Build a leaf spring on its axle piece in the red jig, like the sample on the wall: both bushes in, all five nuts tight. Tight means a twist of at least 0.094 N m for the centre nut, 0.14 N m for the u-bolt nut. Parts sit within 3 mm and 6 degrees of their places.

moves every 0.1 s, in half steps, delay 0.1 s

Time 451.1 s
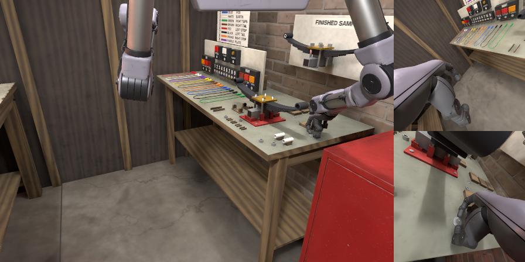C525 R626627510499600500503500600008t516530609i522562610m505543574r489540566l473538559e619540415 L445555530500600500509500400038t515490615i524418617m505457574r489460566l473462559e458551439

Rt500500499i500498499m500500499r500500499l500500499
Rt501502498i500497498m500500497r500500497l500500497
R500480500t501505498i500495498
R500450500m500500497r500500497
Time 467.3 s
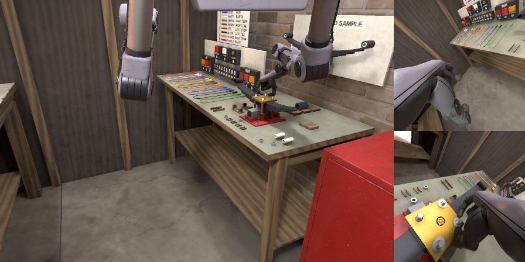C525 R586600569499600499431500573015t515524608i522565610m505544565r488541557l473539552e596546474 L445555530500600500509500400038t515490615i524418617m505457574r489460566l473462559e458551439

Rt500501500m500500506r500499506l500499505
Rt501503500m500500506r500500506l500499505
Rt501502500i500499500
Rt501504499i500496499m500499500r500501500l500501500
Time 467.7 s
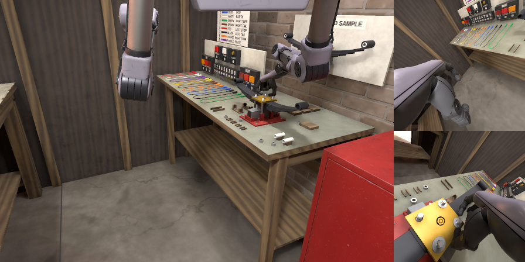C525 R586600569499600499431500573016t515524608i523566610m505544572r489540564l473538558e596546474 L445555530500600500509500400038t515490615i524418617m505457574r489460566l473462559e458551439

Rt500501500i500501500m500500501r500500501l500500501
Ri500501500
R500498500498502499500
R505480496500508500500i500501500
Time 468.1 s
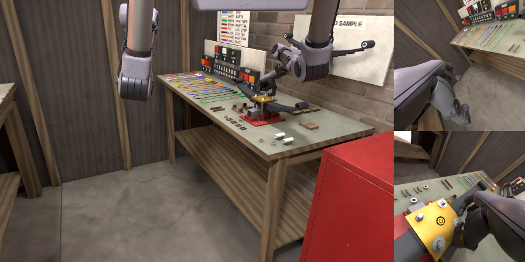C525 R586600569500600499431500573014t516526608i523566609m505544574r489540566l473537560e596546474 L445555530500600500509500400038t515490615i524418617m505457574r489460566l473462559e458551439

R513462491500516500500
R534468479501536498500
R554486468500558500500
R562500461500572500500
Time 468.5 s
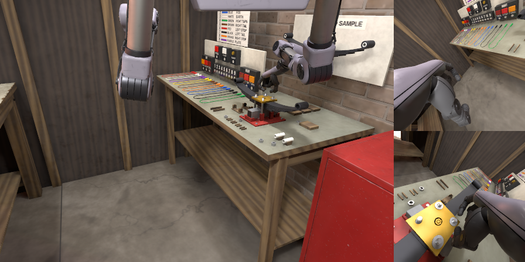C525 R589594567500600499441501581015t516526608i523567609m505544574r489540566l473537560e598547469 L445555530500600500509500400038t515490615i524418617m505457574r489460566l473462559e458551439

R566502463500576500500
R562502466500576500500
R564502462499576497500
R563502464499576497500
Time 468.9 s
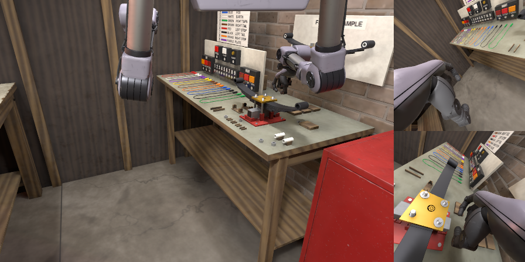C525 R604594558499600499497501600015t516526608i523567609m505544574r489540566l473537560e601550453 L445555530500600500509500400038t515490615i524418617m505457574r489460566l473462559e457551439

R562504466499576497500
R565508468499576497500
R563516471501572498500
R556546474499566497500
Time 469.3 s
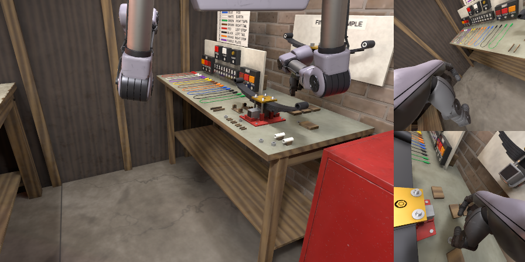C525 R616595552499600500548501588015t516526608i523567609m505544574r489540566l473537560e601551448 L445555530500600500509500400038t515490615i524418617m505457574r489460566l473462559e458551439

R545578477499554497500
R525600487498532499500
R512610496
R502590501
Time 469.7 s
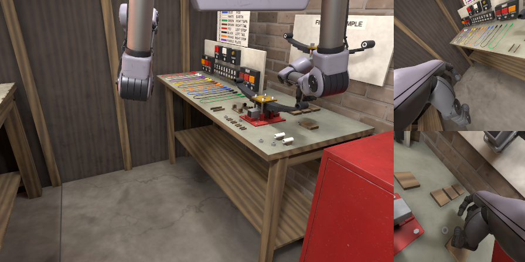C525 R625611548499600499573501568015t516526608i523567609m505544574r489540566l473537560e598551451 L445555530500600500509500400038t515490615i524418617m505457574r489460566l473462559e458551439

R498564499
R498534499
R500514500
hold
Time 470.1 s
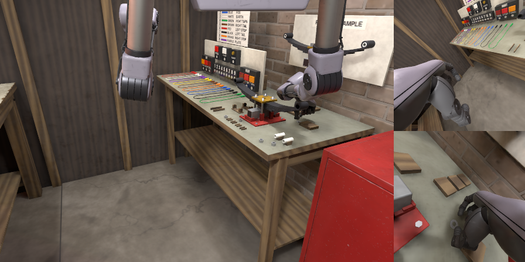C525 R625622548500600499573501568015t516526608i523567609m505544574r489540566l473537560e597551453 L445555530500600500509500400038t515490615i524418617m505457574r489460566l473462559e458551439

R501502498
hold
hold
hold
